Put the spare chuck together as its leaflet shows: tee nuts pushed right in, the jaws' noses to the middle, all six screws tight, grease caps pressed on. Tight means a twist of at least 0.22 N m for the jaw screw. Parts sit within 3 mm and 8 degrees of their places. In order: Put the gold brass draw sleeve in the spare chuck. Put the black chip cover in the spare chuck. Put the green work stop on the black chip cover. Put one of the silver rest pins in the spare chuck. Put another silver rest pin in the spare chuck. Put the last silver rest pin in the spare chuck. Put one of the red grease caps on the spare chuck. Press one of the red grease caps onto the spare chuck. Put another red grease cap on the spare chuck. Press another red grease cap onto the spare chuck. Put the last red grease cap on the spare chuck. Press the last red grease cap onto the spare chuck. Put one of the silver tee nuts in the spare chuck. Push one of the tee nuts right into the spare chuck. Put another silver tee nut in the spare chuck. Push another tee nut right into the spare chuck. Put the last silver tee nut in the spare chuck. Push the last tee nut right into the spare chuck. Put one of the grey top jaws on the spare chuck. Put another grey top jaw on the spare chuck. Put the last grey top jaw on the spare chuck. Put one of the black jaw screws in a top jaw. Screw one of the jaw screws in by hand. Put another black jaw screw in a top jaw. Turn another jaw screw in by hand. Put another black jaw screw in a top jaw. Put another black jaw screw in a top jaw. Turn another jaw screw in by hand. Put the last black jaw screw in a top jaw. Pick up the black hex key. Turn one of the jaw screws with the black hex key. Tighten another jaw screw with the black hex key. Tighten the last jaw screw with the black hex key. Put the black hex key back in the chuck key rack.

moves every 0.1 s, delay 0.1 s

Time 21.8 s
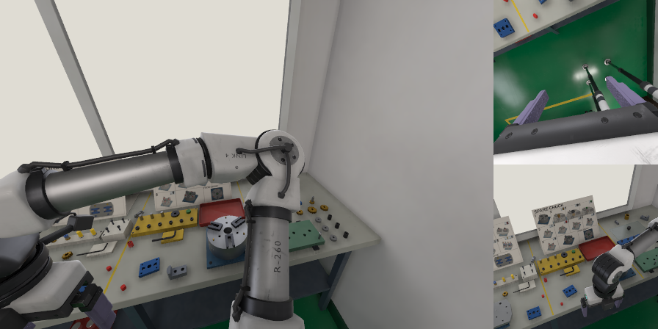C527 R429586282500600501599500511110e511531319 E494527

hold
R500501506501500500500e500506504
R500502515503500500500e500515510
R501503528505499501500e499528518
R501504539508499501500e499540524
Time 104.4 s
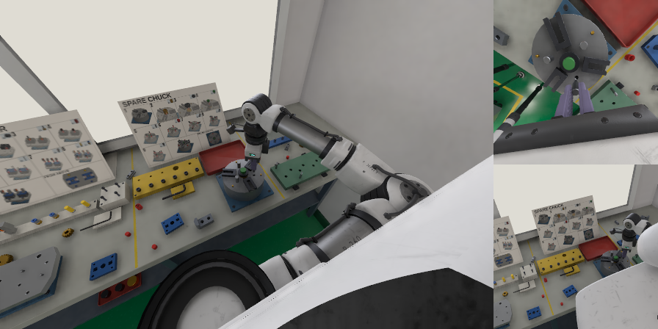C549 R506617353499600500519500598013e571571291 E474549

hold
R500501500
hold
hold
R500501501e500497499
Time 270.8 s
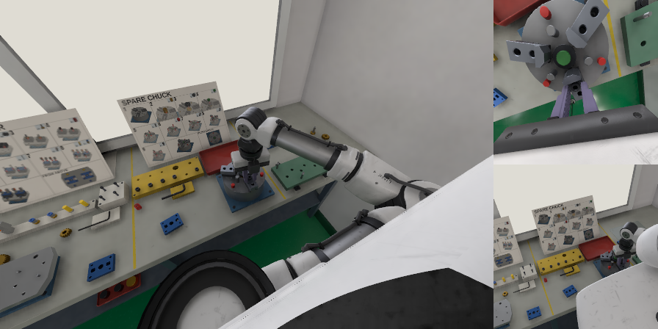C549 R503618341500600500592500539021e574567285 E474549

R501500500500480500500
R501500500500480500500
R501500501500480500500e501502500
R501500501500480500500
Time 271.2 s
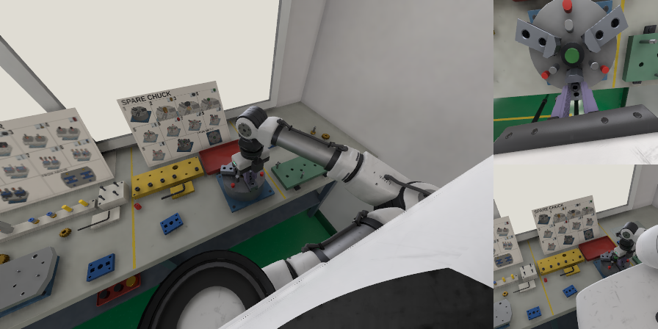C549 R503618341499600500579500561021e574569285 E474549

R500500501500481500500
R500501500500488500500
hold
hold
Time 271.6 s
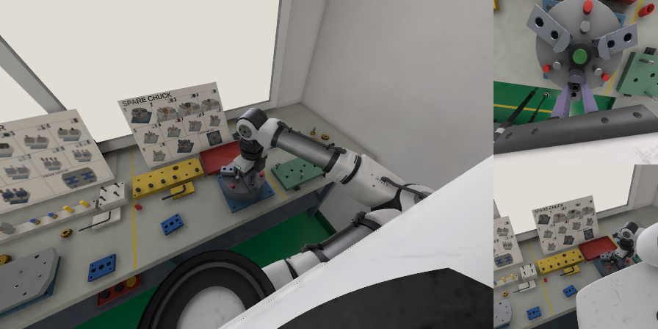C549 R503619341499600500567500574021e574571286 E474549

R500500500500500500479
hold
hold
hold
R500500500500502500500
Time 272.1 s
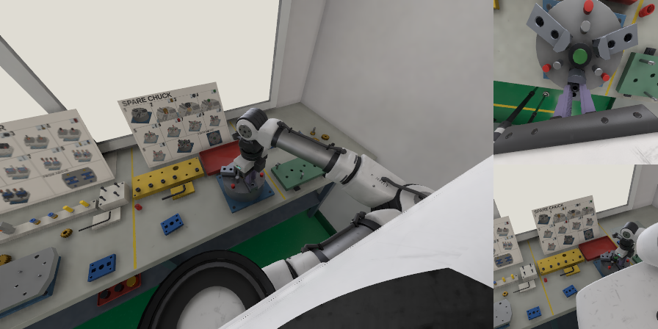C549 R503619341499600500567500575015e574571286 E474549

R500500500500509500500
R500500500500516500500
R500500500500519500500e501494498
R499500499500520500500
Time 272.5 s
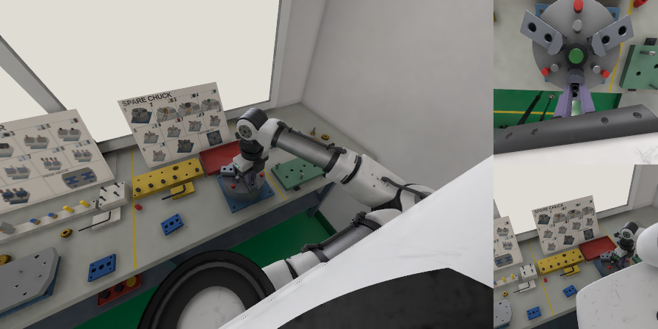C549 R503619341499600500580501561015e574570285 E474549

R499500499500520500500
R499500499500520500500
R499500500500520500500
R499500500500520500500
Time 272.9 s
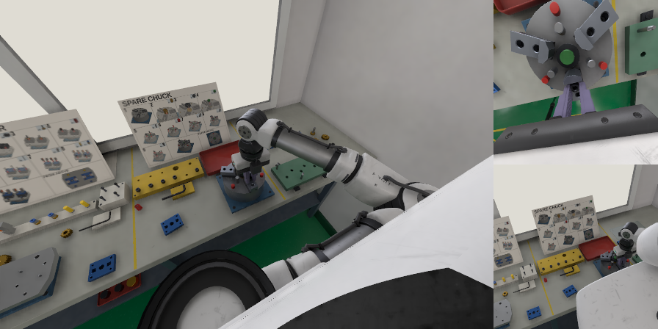C549 R503619341499600501594500535015e574569285 E474549

R499500500500520500500
R499500499500518500500
R499500499500512500500e500495500
hold
